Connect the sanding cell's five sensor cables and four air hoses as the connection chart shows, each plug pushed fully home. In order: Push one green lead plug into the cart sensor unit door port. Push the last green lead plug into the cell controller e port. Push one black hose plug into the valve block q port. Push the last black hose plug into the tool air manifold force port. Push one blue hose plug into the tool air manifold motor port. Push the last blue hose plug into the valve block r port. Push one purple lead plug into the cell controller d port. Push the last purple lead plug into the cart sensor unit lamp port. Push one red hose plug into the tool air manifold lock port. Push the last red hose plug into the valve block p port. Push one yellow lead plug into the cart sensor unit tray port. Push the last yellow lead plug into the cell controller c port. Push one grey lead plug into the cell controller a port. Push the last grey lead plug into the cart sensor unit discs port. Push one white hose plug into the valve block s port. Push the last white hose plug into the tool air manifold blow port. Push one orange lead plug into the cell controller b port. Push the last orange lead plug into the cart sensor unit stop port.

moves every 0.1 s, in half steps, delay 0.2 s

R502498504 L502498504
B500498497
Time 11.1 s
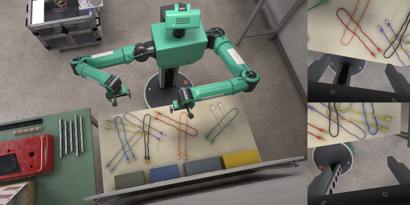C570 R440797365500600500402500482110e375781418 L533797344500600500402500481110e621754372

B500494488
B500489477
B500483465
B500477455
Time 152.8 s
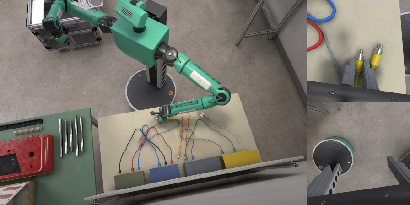C570 R340797465500600501416500554110e329781548 L497886357470595503511500599014e595790364

L515448498500498500500
L531430494500494500500
L552426490500484500500
L568428483500474500500
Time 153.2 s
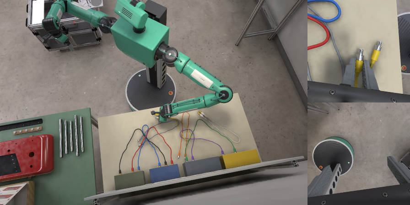C570 R340797465500600501416500554110e329781548 L501876356470595502509501600014e601786370

L578432480500468500500
L578434480500466500500e548480599
L582440480500466500500
L589450479500466500500
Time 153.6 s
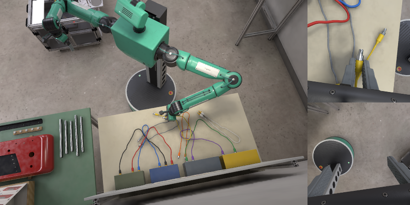C570 R340797465500600501416500554110e329781548 L517861352470595495486501599014e613779391

L596462475502464499500
L597472474500464500500e517490584
L601484472500466500500e512496576
L604496473500464500500e507494567
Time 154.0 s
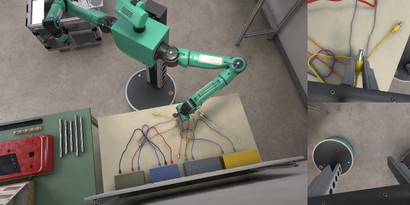C570 R340797465500600501416500554110e329781548 L537852346473595488460500592014e619776412

Re500500500 L602502474499464498500e505492554
L605504474499464498500e502492545
Re502494504 L606506473500464500500e501494538
L605506474500464500500e499500528
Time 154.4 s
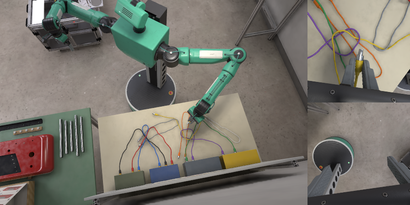C570 R340796465500600501416500554110e329781548 L560852339477595481436500577014e621775425

L602506474499466498500e500502525
Re500500500 L602504474499464498500e500500516
L604504473500464500500e500502509
L605506474500464500500e500504500
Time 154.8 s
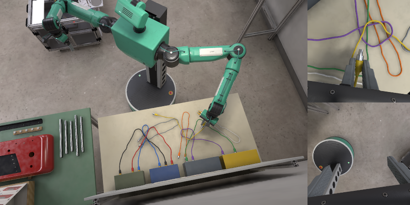C570 R340797465500600501416500554110e329782547 L582853333483595476418500557014e621775431

L605506474499464498500e500504496
L604504473499464498500e500500491
L602504474499466498500e500504484
L602506474499464498500e500504479
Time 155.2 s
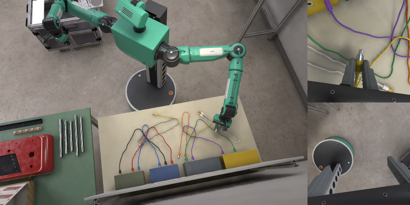C570 R340797465500600501416500554110e329782547 L605855327490595472405500533014e621775430

Re501498502 L599508473500464500500e501508472
L595512470500466500500e500510466
L587516468499468498500e498508460
L580522467499470498500e497512454
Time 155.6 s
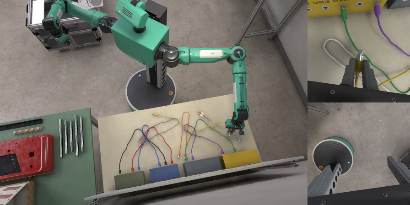C570 R340796465500600500416500554110e329782548 L627857320498596471400499506014e621777424

L572526465499474498500e495516450
L563528465499480498500
L558530464499486498500
L553532464500492500500
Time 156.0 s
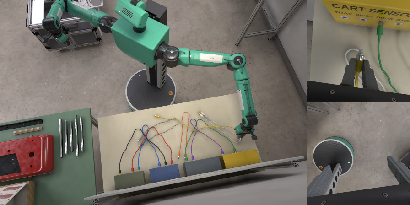C570 R340796465500600501416500554110e329781548 L644863312504596471401500486014e620781413

L538534465
L521532472
L510524481
L504512491
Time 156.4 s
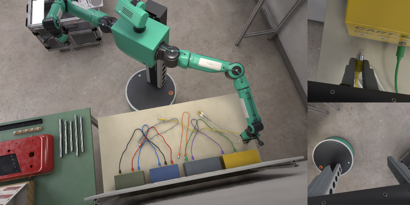C570 R340796464500600501416500554110e329781548 L653871304505596471401500483014e616785400

L501502497499500498500
L498498501
hold
hold
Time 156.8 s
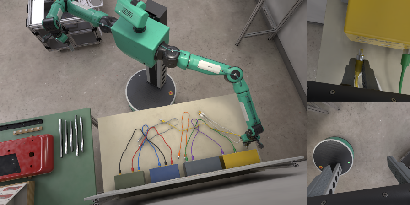C570 R340796465500600501416500554110e329781548 L653873303506595471401500483014e615786398

hold
hold
L497498504
hold
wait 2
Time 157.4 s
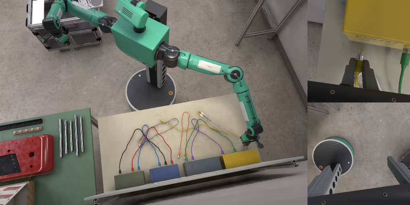C570 R340796465500600501416500554110e329781548 L653873303505595471401500483014e616786398

L500496500
L500496496497502499500
L501498490496502500500
L501498490
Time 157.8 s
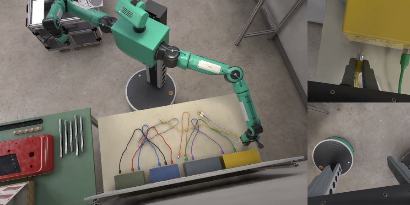C570 R340797465500600501416500554110e329781548 L653873302505595470401500483014e615786397

L501496490
L502496492
L502496492
L502498492
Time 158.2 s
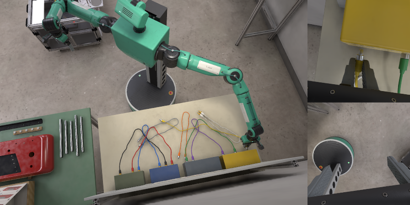C570 R340797465500600501416500554110e329781548 L653873299505595469401500484014e614786395

L501498490
L501498490
L502498487
L502496487497500499500
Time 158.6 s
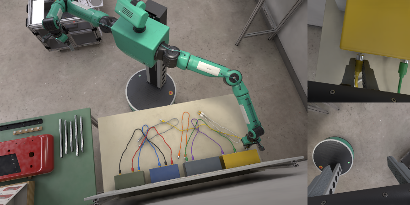C570 R340797465500600501416500554110e329781548 L654873298505595469401500484014e613787392

L503498485
L503498480
L504498482
L502498487
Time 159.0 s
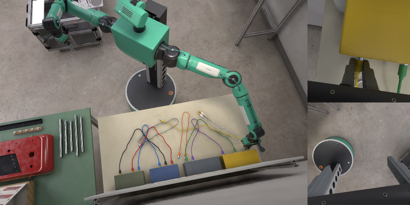C570 R340797465500600500416500554110e329781548 L654873296505595470401500484014e612787389

hold
hold
hold
L502498495
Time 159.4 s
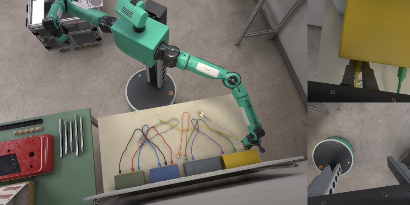C570 R340797465500600500416500554110e329781548 L654873296505595470401500484014e612787388

L500498500496500497512
L499496503
hold
hold
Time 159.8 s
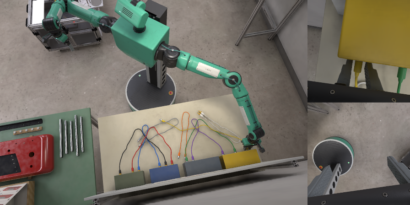C570 R340796465500600501416500555110e329781548 L654873295505595469401500484026e612787390

L500494504
L499486507
L496474514
L481458528498502501500
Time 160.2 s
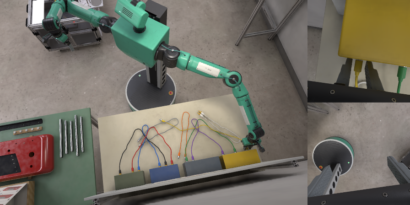C570 R340796465500600501416500554110e329781548 L654872296506595469401501484026e613786392

L464446543498506501500
L437448555500522500500
L412462560498538501500e520492594
L395476558497550499500e518500586
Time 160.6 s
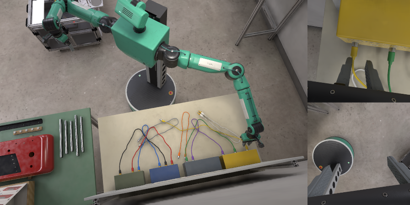C570 R340796465500600501416499554110e329781548 L646862305503595468400500492026e618783407

L384484550496558502503
L376492544496560502500
L374496540498560501500
L368498538499562503500
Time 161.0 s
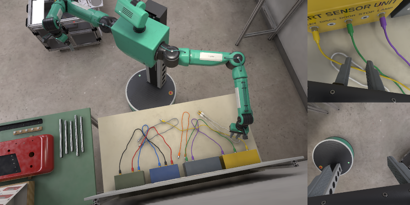C570 R340797465500600501416500554110e329781548 L622858316490594467405501531029e621782423

L369500536497562504500e500512512
L369500536497562504500e500514504
L370500537497562504500e500508496
L372500536500562504500e499508482
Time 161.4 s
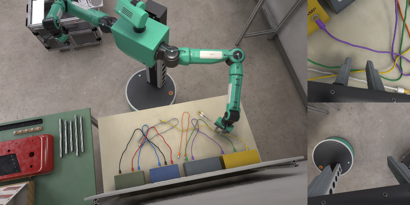C570 R340797465500600501416500554110e329781547 L593858324475593473429501571029e621783427

L369500536500562504500e499506469
L369500536500562504500e497504458
L374500537500560504503e494506448
L376502536500558504500e493506442
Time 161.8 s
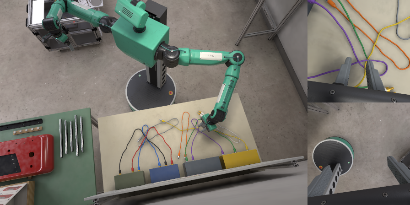C570 R340797465500600501416500554110e329782547 L565858331464592487469500595029e620784421

L378504535500558504500e490500428
L387512535500554504500e483500420
L398522534499550503500e477504417
L408530532499548503500
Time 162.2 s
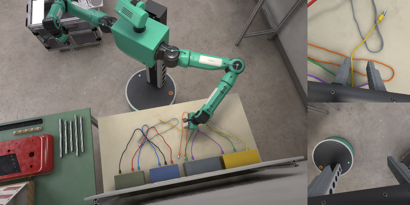C570 R340797465500600501416500554110e329782547 L539860339459591505512500599032e618785405

L414536531502544504500
L423542531502534504500
L431542529501524502500
L450530521498514501500
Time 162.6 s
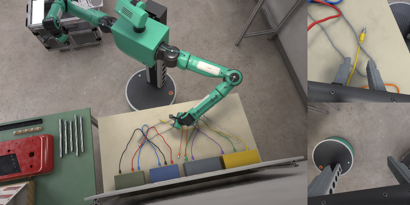C570 R340797465500600501416500554110e329781548 L519868346461590518543500590032e611784386

L468518513
L484508509
hold
hold
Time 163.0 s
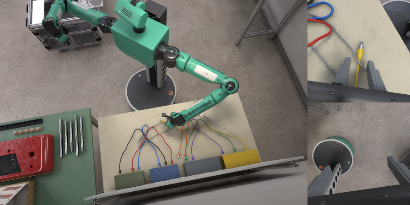C570 R340797465500600501416500554110e329780548 L511873349462590520548501587032e606784378

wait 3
L503498501
hold
L503500501
hold
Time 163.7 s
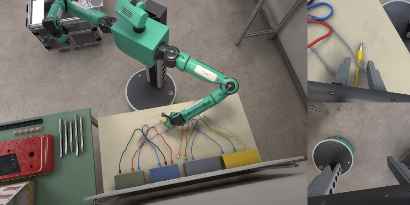C570 R340797465500600501416500554110e329781548 L511873349462590520548501588032e606784378

hold
L493498508497500490497
L485498515491498480500
L478502519487498473500
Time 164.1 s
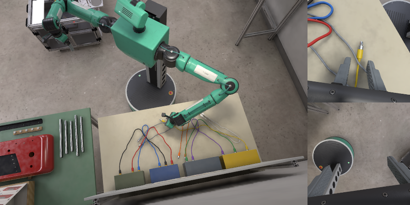C570 R340797465500600501416500554110e329781548 L512873349463591520548500588032e606784377

L477508517486498471497
L482526512487498477500
L489544509492498486497
L493550508
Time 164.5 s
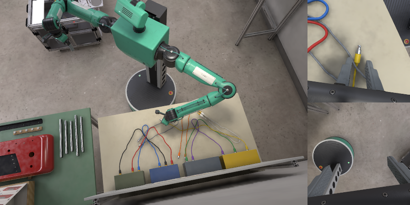C570 R340797465500600501416500554110e329781548 L507875352482598511547499588026e599785367

L494544506499500498497
L497528504
L499512503
hold
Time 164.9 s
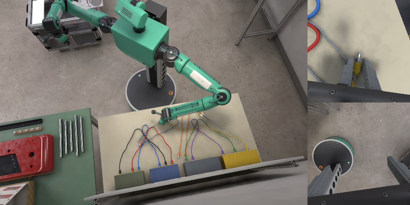C570 R340797465500600501416500554110e329780548 L505885354486599508546499589020e594788362

L501504502500500500497
hold
L501504502501500502497
hold
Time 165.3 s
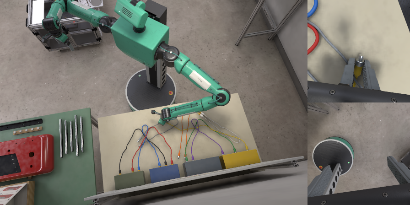C570 R340797465500600501416500554110e329781548 L505885353486599507546500589017e594788362

L502504504502500499497
hold
hold
hold
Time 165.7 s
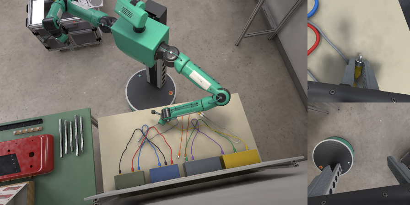C570 R340797465500600501416500554110e329781548 L505885353486599507546500589015e594788362

L503494505503500501493
L505478504504498503493
L510450497501492502493
L517426489500482500500
